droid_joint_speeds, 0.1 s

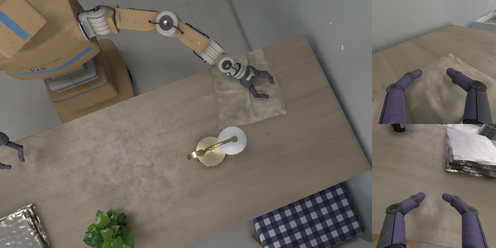R joints 161 31 -110 117 -72 7 -107, 505 -214 871, 67 2 -74, 16 -98 12, 34, tips 0 -26 146, 0 25 147. L joints 129 62 -136 41 -26 -8 -148, 577 840 791, 62 67 -41, 73 -68 -1, 49, tips 0 34 146, 0 -32 147. Torso joints 170. Camera 772 382 1937, -16 6 -99, 37 93 0

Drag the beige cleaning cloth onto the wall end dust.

[-0.02, 0.00, -0.01, 0.02, 0.01, -0.02, 0.01, 0.73, 0.000, 0.000, 0.000, 0.000, 0.000, 0.000, 0.49, 0.36, 0.63, 0.75, -0.99, -0.83, -0.26, 0.41, 0.000, 0.009, 0.000, 0.000, -0.010, 0.000, 0.008]
